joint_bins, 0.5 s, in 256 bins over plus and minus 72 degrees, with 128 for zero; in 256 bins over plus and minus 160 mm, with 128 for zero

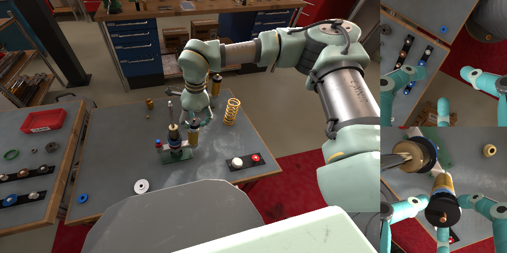R joints 101 30 -104 106 -112 95 -75, 474 -120 929, -1 0 -100, 50 -87 -1, 43, tips 0 -30 146, 25 15 146, -27 14 146. L joints 145 71 -113 118 -113 137 -124, 334 379 1130, 0 0 -100, -49 -87 0, 52, tips 0 34 147, 29 -17 147, -29 -17 146. Torso joints 330. Base. Head -13 50. Camera 100 -16 1364, 62 -15 -77, -23 -97 0

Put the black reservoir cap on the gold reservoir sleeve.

126 128 127 128 127 127 129 52 128 128 128 128 128 128 128 128 128 128 128 128 128 128 128 128 92 128 128 128 128 128 128 128 128 128 128 128 128 128 128 128
